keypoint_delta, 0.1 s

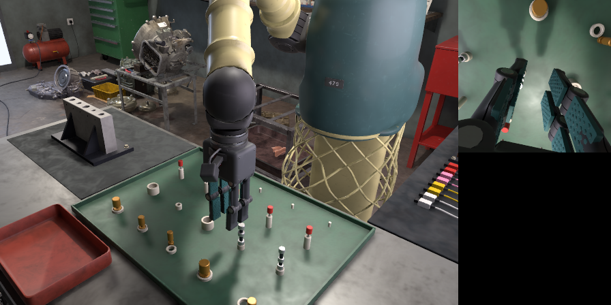R 1 430 563, 0 100 0, -73 0 68, 30. Camera 522, 0 48 88, 100 0 0

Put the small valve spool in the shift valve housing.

R512502488502500500502501500
